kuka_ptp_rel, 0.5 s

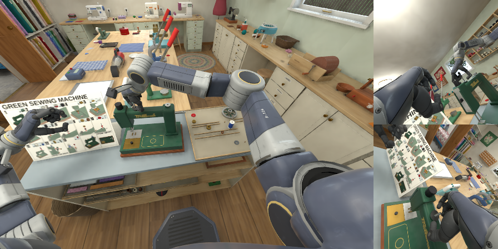R joints 1 95 -85 65 76 -63 27, 569 130 238, 0 0 -100, 76 65 0, 22, tips 17 21 107, 17 72 108, 6 44 68, -10 40 61, -22 40 54. L joints 63 48 -30 59 126 -93 -76, 515 364 273, 46 -79 -41, -23 34 -91, 12, tips 17 -28 106, 17 -66 108, 6 -43 74, -10 -40 66, -21 -39 59. Torso joints 648. Base. Head -11 50. Camera 110 -13 625, 63 -13 -77, -20 -98 0

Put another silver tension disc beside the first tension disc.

R: PTP_REL {A1 -0.04, A2 0.83, A3 0.85, A4 -0.45, A5 0.68, A6 -1.00, A7 -0.67}
R: GRIP(21.9)
R: SET_middle({middle_x 0.0, middle_y -0.1, middle_z 5.2})
R: SET_ring({ring_x 0.1, ring_y -0.1, ring_z 2.8})
R: SET_little({little_x 0.6, little_y -1.7, little_z 4.0})
